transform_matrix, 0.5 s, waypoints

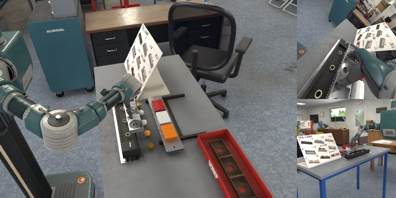R 513 -35 113, 2 0 -100, -10 99 0, 96, tips 14 -13 123, 20 102 125, 4 101 125, -13 101 121, -28 98 106. Base. Camera 548 -892 828, 5 78 -62, 99 -11 -5
matrix: -0.994 -0.104 0.021 0.513 -0.104 0.995 0.001 -0.035 -0.021 -0.001 -1.000 0.113; gripper: 0.096; thumb: 0.014 -0.013 0.123; index: 0.020 0.102 0.125; middle: 0.004 0.101 0.125; ring: -0.013 0.101 0.121; little: -0.028 0.098 0.106
base: 0.000 0.000 0.000

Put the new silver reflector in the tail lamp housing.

matrix: -0.990 -0.104 0.094 0.475 -0.102 0.994 0.027 -0.033 -0.096 0.017 -0.995 0.077; gripper: 0.084; thumb: 0.014 0.026 0.127; index: 0.021 0.083 0.129; middle: 0.004 0.090 0.126; ring: -0.012 0.094 0.122
base: 0.000 0.000 -0.001
